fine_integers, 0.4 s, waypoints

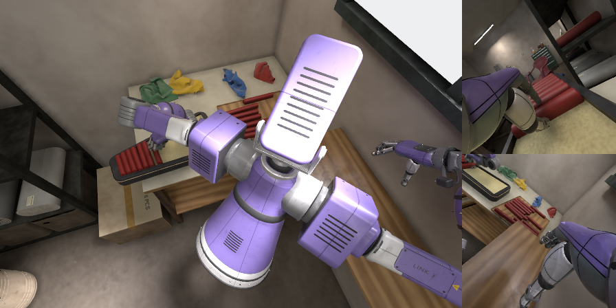R 331 -270 372, 0 0 -100, 47 88 0, 96, tips 15 -12 123, 21 106 124, 4 106 125, -13 107 122. L 21 565 81, -42 20 -89, 80 -38 -46, 18, tips 15 -24 124, 15 -70 125, 6 -44 71, -10 -40 64. Base. Camera -229 -63 1006, 41 30 -86, 60 -80 0
33066,-27032,37237,-7544,-30455,18,9600,1496,-1196,12309,2110,10565,12424,396,10619,12530,-1254,10669,12163,2068,56457,8113,-22926,-14499,3590,1770,1533,-2410,12439,1537,-6981,12538,624,-4378,7102,-991,-3993,6411,0,0,0

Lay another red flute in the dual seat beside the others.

33059,-27035,37240,-7545,-30455,21,9600,1493,-1193,12310,2112,10562,12425,394,10616,12531,-1256,10666,12164,530,57095,8232,-22925,-14499,3590,1727,1563,-2439,12442,1524,-6921,12539,603,-4367,7388,-988,-3979,6566,-25,0,0
